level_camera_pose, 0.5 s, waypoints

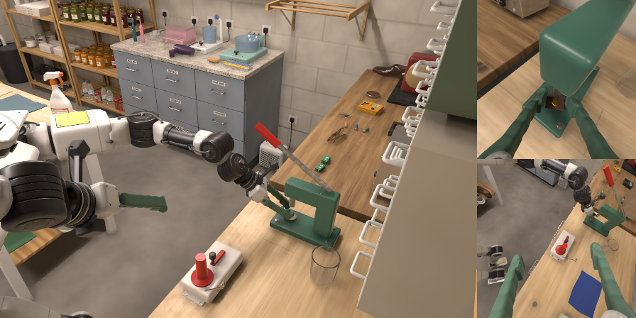R -212 477 500, 20 74 65, 94 -34 9, 124. L 169 806 874, 74 67 -3, -4 0 -100, 35. Camera 873, 0 57 82, 100 0 0
R447619375520574565594466509124 L542702468574567497496500400035

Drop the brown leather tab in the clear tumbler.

L530698468575566496495500400033
